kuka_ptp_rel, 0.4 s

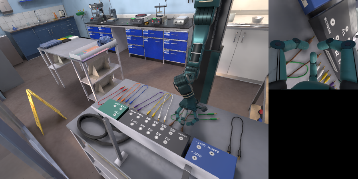R joints -4 14 103 35 -101 60, 549 94 871, 60 4 -80, 46 -84 30, 24, tips 0 -21 137, 17 10 136, -17 10 137. Torso joints 676. Base. Camera 1043 224 1503, -59 -54 -60, -59 79 -12

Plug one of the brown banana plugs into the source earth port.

PTP_REL {A1 0.16, A2 -0.39, A3 -1.25, A4 -0.12, A5 1.28, A6 -1.08}
GRIP(24.3)
